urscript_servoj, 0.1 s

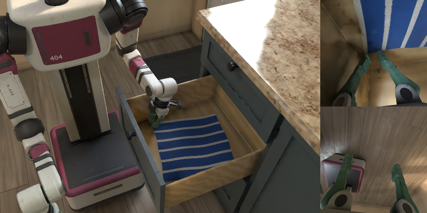R joints 26 -2 72 0 -97 8, 466 -212 535, 0 0 -100, 0 -100 0, 100. L joints -34 5 117 21 -90 80, 138 262 473, -5 -25 -97, 100 -4 -4, 18. Torso joints 553. Camera 913 -46 1506, -61 27 -74, 39 92 1
servoj([0.4595, -0.0331, 1.2543, -0.0013, -1.6916, 0.1455]) # right
rq_move(0) # right
servoj([-0.5876, 0.0869, 2.0443, 0.3685, -1.5656, 1.3989]) # left
rq_move(208) # left
set_torso([0.553])

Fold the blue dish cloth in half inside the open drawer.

servoj([0.4594, -0.0336, 1.2533, -0.0018, -1.6908, 0.1456]) # right
servoj([-0.6154, 0.0551, 2.0279, 0.3411, -1.4876, 1.3635]) # left
